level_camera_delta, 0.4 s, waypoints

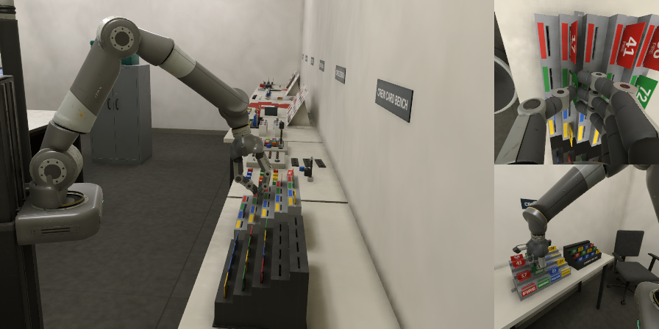R 45 441 1380, 30 95 -3, 95 -30 -8, 0, tips 0 -12 175, 30 9 177, 0 9 178, -30 9 177. Base. Camera 567, 1 26 97, 100 -2 0

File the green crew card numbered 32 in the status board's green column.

R499518501499499481500t500509496i500496499m500495498r500497499 B500500500
